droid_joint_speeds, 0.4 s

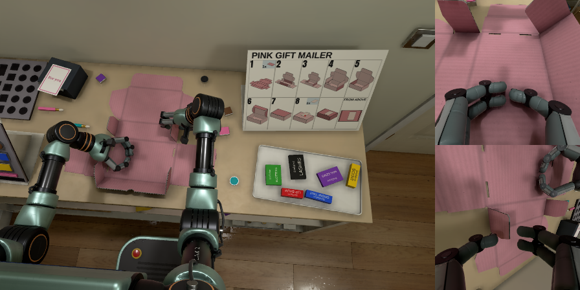R joints 22 -3 78 29 -92 -84, 561 -97 79, 11 52 -85, 0 85 52, 27, tips 0 -23 129, 12 22 131, -12 22 131. L joints 10 -4 79 38 -89 -3, 463 52 12, -2 -67 -75, -100 5 -2, 3, tips 0 11 129, 12 -9 130, -12 -9 130. Torso joints 766. Base. Camera 165 -270 1004, 34 2 -94, 7 -100 0

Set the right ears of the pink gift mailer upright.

[0.06, 0.01, -0.34, 0.03, 0.25, -0.14, 0.78, 0.000, 0.000, 0.000, 0.000, 0.000, 0.000, 0.000, 0.000, 0.000, 0.00, 0.00, 0.00, 0.00, 0.00, 0.00, 0.90, 0.000, 0.000, 0.000, 0.000, 0.000, 0.000, 0.000, 0.000, 0.000, 0.000, 0.000, 0.000, 0.000]
